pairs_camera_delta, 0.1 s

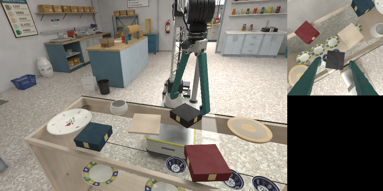R 227 38 753, 4 87 48, -59 -37 71, 165. Camera 502, -4 -87 -48

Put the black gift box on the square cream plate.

position x=+0 y=+6 z=+3
